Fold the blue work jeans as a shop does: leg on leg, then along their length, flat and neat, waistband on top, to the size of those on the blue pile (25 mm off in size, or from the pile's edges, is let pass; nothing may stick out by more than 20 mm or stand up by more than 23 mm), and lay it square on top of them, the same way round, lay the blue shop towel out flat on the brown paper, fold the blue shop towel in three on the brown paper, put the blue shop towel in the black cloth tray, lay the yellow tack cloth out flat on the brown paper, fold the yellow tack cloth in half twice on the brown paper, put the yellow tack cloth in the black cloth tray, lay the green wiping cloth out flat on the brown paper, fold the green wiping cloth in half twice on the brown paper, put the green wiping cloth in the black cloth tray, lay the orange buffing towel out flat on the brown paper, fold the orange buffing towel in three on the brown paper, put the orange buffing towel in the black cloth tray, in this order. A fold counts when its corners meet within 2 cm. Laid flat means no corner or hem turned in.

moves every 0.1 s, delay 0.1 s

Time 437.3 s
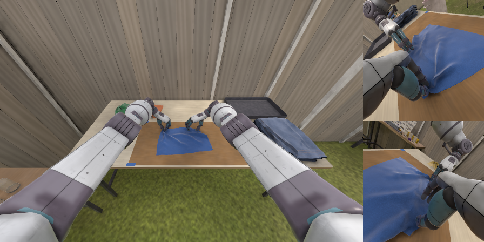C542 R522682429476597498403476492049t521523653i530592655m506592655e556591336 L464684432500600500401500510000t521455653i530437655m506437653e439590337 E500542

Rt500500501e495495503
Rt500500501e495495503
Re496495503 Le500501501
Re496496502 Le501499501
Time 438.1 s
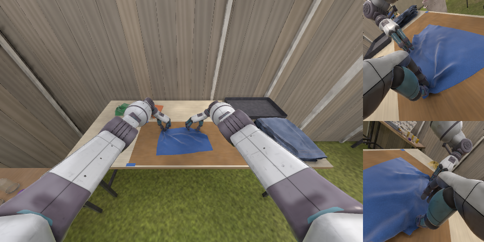C542 R522682428476597498403476492049t522523653i530592655m506592655e553588338 L464684432500600500401500510000t521455653i530437655m506437653e435594335 E500542

Re500500501 Le498503500
Re500501501 Le498503500
Re500501501 Le498503500
Re500500501 Le498502500
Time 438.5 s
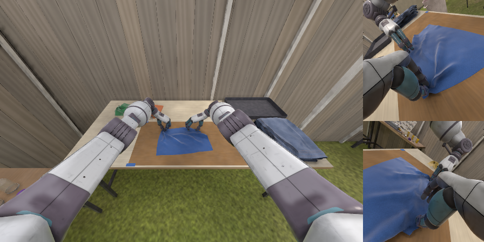C542 R522681428476597498403476492049t522523653i530592655m506592655e553588338 L464684431500600500401500510000t521455653i530437655m506437653e434595335 E500542

Re500500501 Le499501500
Re501501500 Le500501501
Re501501500 Le500500501
Re500501500 Le501500501
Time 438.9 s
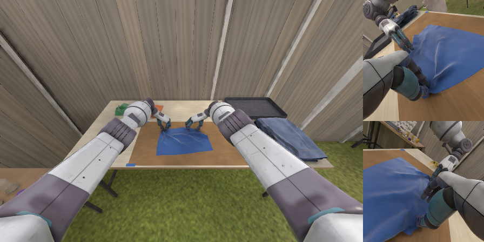C542 R522681428476597498403476492049t522523653i530592655m506592655e553587338 L464684431500600500401500510000t521455653i530437655m506437653e433595334 E500542

Re500501501 Le501500501
Re500500501 Le500501501
Re500500501
Re500501500
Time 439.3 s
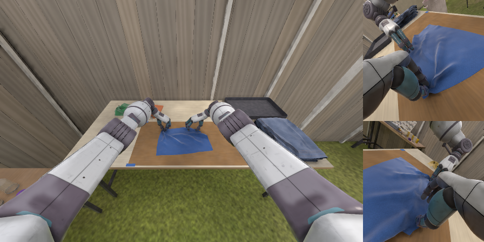C542 R522681428476597498403476492049t522523653i530592655m506592655e553587338 L464684431500600500401500510000t521455653i530437655m506437653e433595334 E500542

Re500501500 Le502499501
R501499500t499500499e501500501 Le502499501
R501499500e501500501 Le501500501
Re501500501 Le500500501
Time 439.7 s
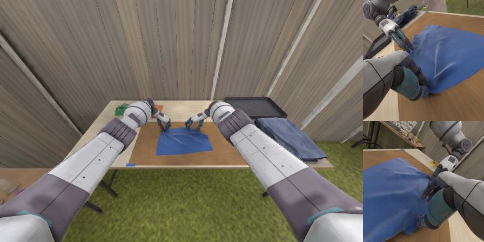C542 R522681428476597498403476492049t521523653i530592655m506592655e553587338 L464684431500600500401500510000t521455653i530437655m506437653e433595334 E500542

Rt500500501e500500501 Le500500501
Re500500501 Le500501501
Re500501501 Le500501501
Re500501501 Le500501501
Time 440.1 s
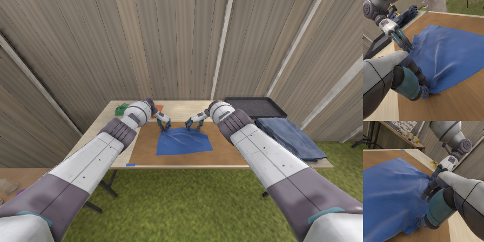C542 R522681428476597498403476492049t521523654i530592655m506592655e553587338 L464684431500600500401500510000t521455653i530437655m506437653e433595334 E500542

Re501501501 Le501500501
L500500500
hold
hold
hold
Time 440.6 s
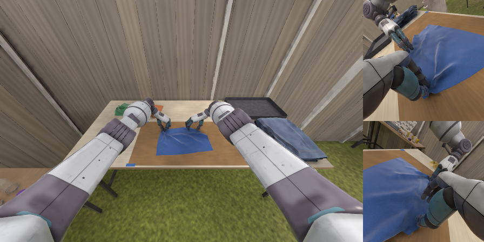C542 R522681428476597498403476492049t521523654i530592655m506592655e552586338 L464684431500600500401500510000t521455653i530436655m506437653e433596334 E500542

Re520521491
R501498501e534533485
R503492498 Le502498501
R506489492
R505485492
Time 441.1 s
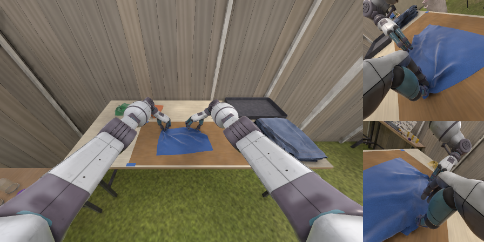C542 R523679429477597498403477492049t521523654i530592655m506592655e564597333 L464684431501600500401501510000t521455653i530436655m506437653e434595334 E500542

R503484495
R503486495e513509492
R504487495 L499502500e500500500
R503490496
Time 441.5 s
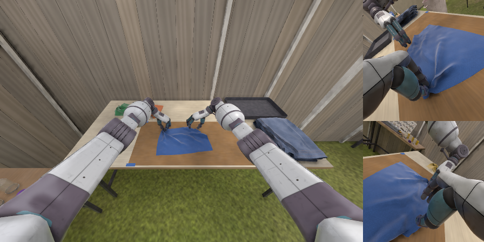C542 R525673426477597498403477492049t521523654i530592655m506592655e576605327 L464684431500600500401500510000t521455653i530436655m506437653e434595334 E500542

hold
hold
hold
hold
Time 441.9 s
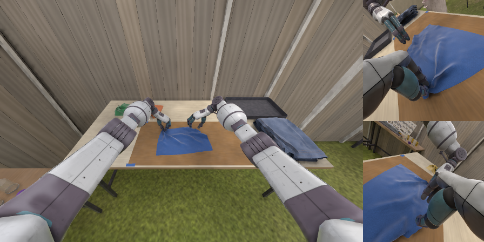C542 R525670425476597498403476492049t521523654i530592655m506592655e578606325 L464684431500600500401500510000t521455653i530436655m506437653e433595334 E500542

hold
hold
R500500498 L500500498 B501500500
R500500496 L500501496 B504500500
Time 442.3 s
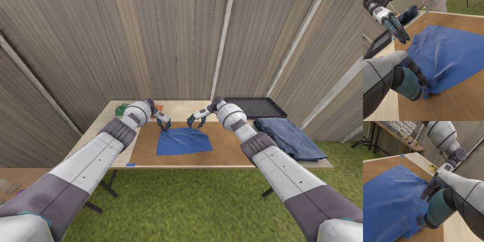C542 R525670425476597498403476492049t521523654i530592655m506592655e578606325 L464684431500600500401500510000t521455653i530436655m506437653e433595334 E500542

R500501493 L500502493 B507500500
R500501492 L500500492 B509500500
R501502490 L500502490 B510500500
R501501488 L500501488 B512500500
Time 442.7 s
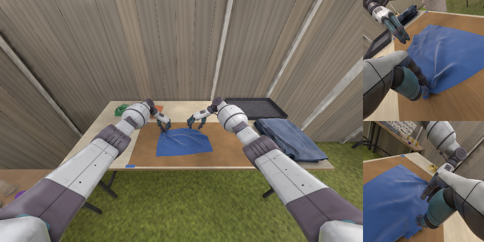C542 R525670422476597498403476492049t521523654i530592655m506592655e581609322 L464684429500600500401500510000t521455653i530436655m506437653e426602330 E500542

R501500486 L501500486 B513500501
R501500486 L500501486 B514500501
R500501485 L500501486 B515500500
R500501485 L501501485 B516500500
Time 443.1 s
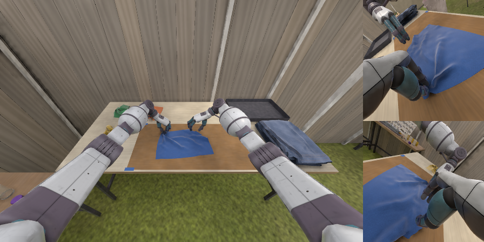C542 R526670416476597498403476492049t521523654i530592655m506592655e587614317 L464684423500600500401500510000t521455653i530436655m506437653e417609324 E500542

R501501485 L501501485 B515500500
R501501486 L500500486 B514500500
R501501487 L500501486 B513500500
R501499488 L500501488 B511500501
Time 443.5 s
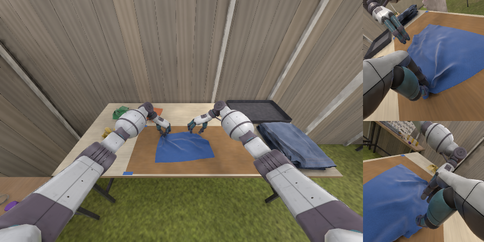C542 R526670409476597498403476492049t521523654i530592655m506592655e592619311 L464684416500600500401500510000t521455653i530436655m506437653e410614317 E500542

R500500490 L501501491 B509500500
R500500493 L500500493 B507500500
R500500495 L500500495 B505500500
R500500497 L500501497 B503500500
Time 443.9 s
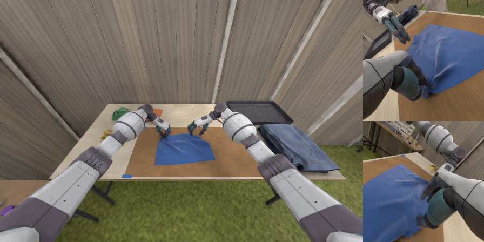C542 R526670405476597498403476492049t521523654i530592655m506592655e595621307 L465684412500600500401500510000t521455653i530436655m506437653e407617314 E500542

hold
L500500499500501500500
hold
hold
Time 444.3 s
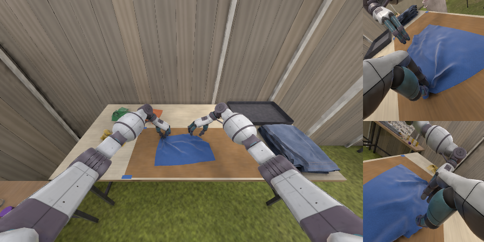C542 R526670405476597498403476492049t521523654i530592655m506592655e596621307 L464684411500600500401500511000t521455653i530436655m506437653e407617314 E500542

hold
R505508506
R509515512
R511518514
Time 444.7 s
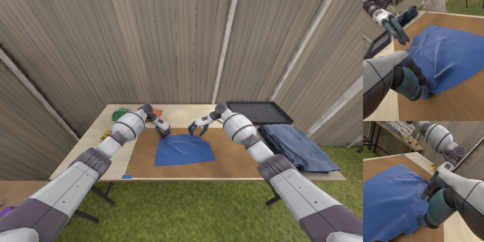C542 R528672406476597498403476492049t521523654i530592655m506592655e595621308 L464684411500600500401500511000t521455653i530436655m506437653e407617314 E500542

R509517513
R504513506
R498510499
R495509495
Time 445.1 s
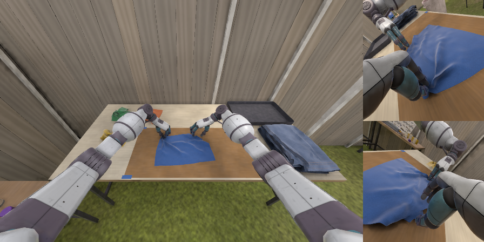C542 R530679410476597498403475492049t521523654i530592655m506592655e590619311 L464684411500600500401500511000t521455653i530436655m506437653e407617314 E500542

R495509495
R498507498
R500505501
R504503503
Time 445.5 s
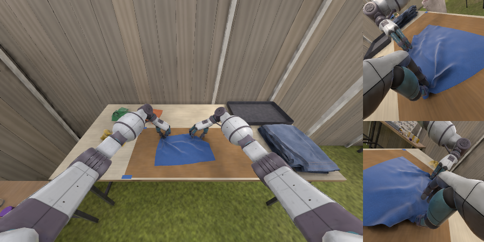C542 R529682409476597498403476492048t521524654i530592655m506592655e590621310 L464684411500600500401500511000t521455653i530436655m506437653e407618314 E500542

R509503504
R512502506t499497500
R513502507t499495500
R512502506t499494500
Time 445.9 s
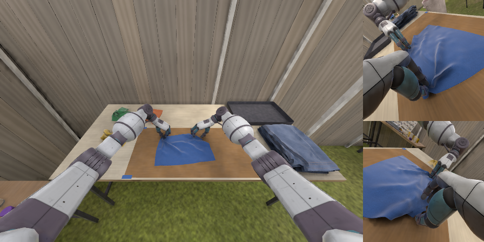C542 R533682411476597498403476492045t522527653i530592655m506592655e590620311 L465684411500600500401500511000t521455653i530436655m506437653e407618314 E500542

R512502506
R513502506t498493500
R513502506t498493500
R513502506t498493500
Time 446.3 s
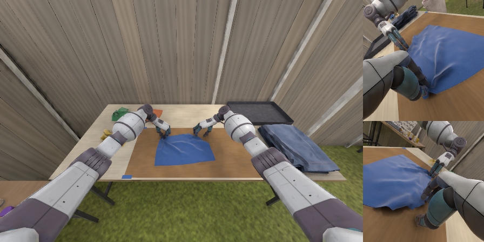C542 R538682413476597498403476492047t522525653i530592655m506592655e589617314 L465684411500600500401500511000t521455653i530436655m506437653e407618314 E500542

R513502506
R513502506
R512502506
R508502504t499495501
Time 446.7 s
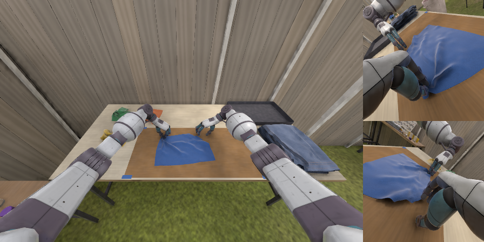C542 R543682416476597498403476492049t521523653i530592655m506592655e589614316 L465684411500600500401500511000t521455653i530436655m506437653e407617314 E500542

hold
hold
R491497496500501498500
R481492491501501495500
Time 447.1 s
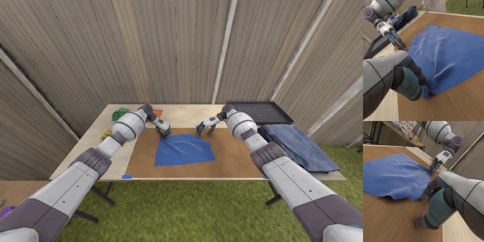C542 R543682416477597498403477492051t521522653i530592655m506592655e588613317 L465684411500600500401500511000t521455653i530436655m506437653e407617314 E500542

R476488488501500495500t500501500
R476488488501499495500t501504500e509505492
R479496490
R484503492
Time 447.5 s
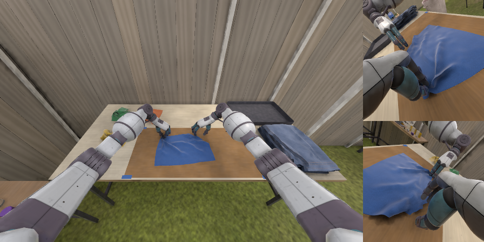C542 R533677411485599500401485491051t521521654i530592655m506592655e592617312 L464684411500600500401500511000t521455653i530436655m506437653e407617314 E500542

R486507492 L500501500
R488507493
R492507495
R497507498
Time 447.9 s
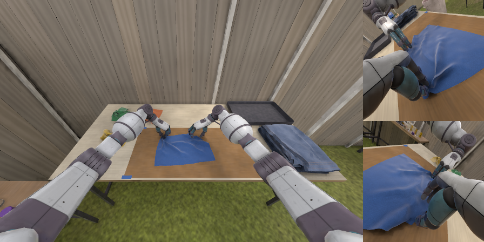C542 R528680408485599499402485492050t521522654i530592655m506592655e592620310 L464684411500600500401500511000t521455653i530436655m506437653e406617314 E500542

R500508501
R500508501
hold
Rt500501500
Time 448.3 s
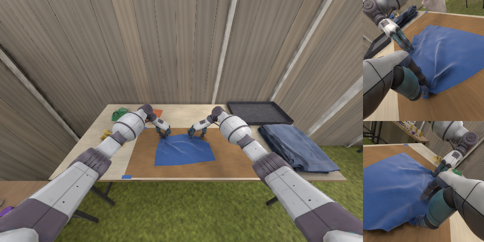C542 R527682408484599499402484491050t522523654i530592655m506592655e590621310 L464684411500600500401500511000t521455653i530436655m506437653e406618314 E500542

R500503500
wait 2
R504503502
R509502505
R512502506t499499500
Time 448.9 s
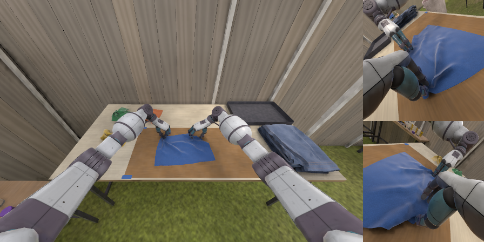C542 R529683409485599499402485492047t522526653i530592655m506592655e590621310 L464684411500600500401500511000t521455653i530436655m506437653e407618314 E500542

R512502506t499497500
R512502506
R512502506t499496500
R513502506t499495500
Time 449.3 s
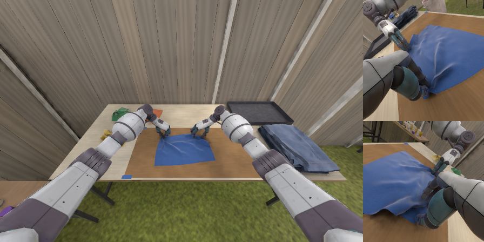C542 R533683411484599499402484491046t522526653i530592655m506592655e590619312 L464684411500600500401500511000t521455653i530436655m506437653e407618314 E500542

R513502506
R513502505t499495500
R512502504t499495501
R512502504
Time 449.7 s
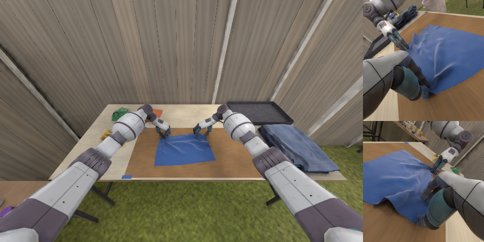C542 R539683414484599499402484492048t521525653i530592655m506593655e590617314 L464684411500600500401500511000t521455653i530436655m506437653e407618314 E500542

R512502505t500494501
hold
R504502501t500492501
Rt499491501
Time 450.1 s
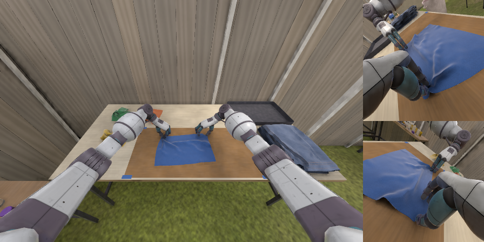C542 R542683415484599499402484491046t522526653i530592655m506593655e590615315 L465684411500600500401500511000t521454653i530436655m506437653e407618314 E500542

hold
Rt499491501
R501499500t499490501
R500494501
R499490501t500496500
R497490500500501499500t501504500
